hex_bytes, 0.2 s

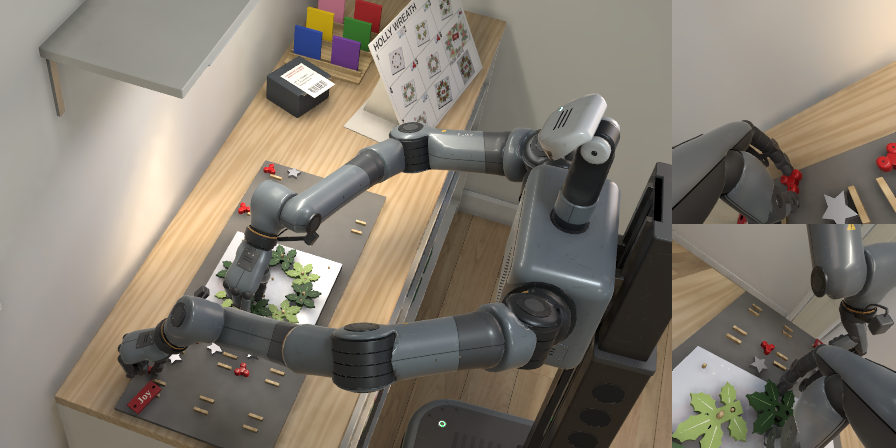R -63 1429 1090, 0 100 0, -50 0 -87, 23, tips 16 18 123, 26 69 124, 6 45 63, -13 42 57. L -250 1459 957, 0 100 0, 100 0 -6, 7, tips 16 -30 123, 25 -63 125, 6 -45 64, -14 -43 57. Base. Camera 1486, 5 73 68, 100 -7 0

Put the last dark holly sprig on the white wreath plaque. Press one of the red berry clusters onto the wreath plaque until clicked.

8057FC835800800800EC8800800800800800800800800800800800800800800800800800800FFF800800800800800800800800800800800800800800800
